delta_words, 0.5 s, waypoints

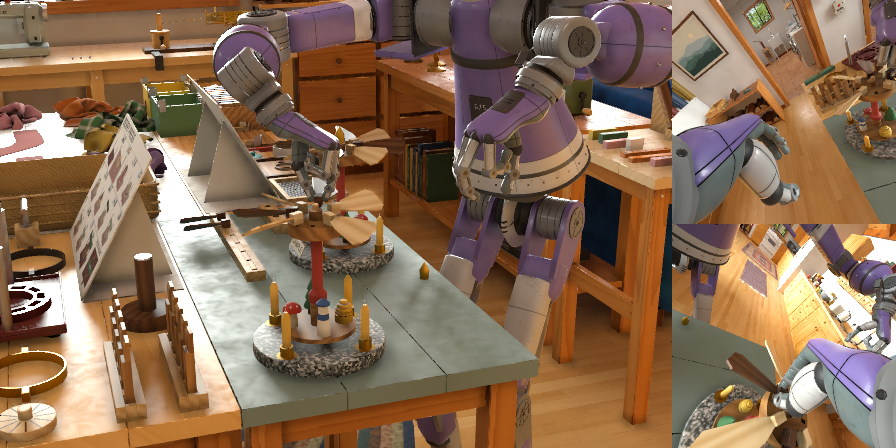R -35 445 1463, 3 99 -17, 99 -6 -14, 0, tips 15 36 124, 16 57 125, 7 45 63, -10 43 56. L 204 374 1244, -2 100 0, 88 2 47, 44, tips 15 -17 124, 23 -76 125, 7 -76 125, -10 -40 66. Base. Camera 701, -1 32 95, 100 2 0

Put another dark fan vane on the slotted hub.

R down 12t504526489i505473487m500500500r500499501 L right 0t500500500r500500500
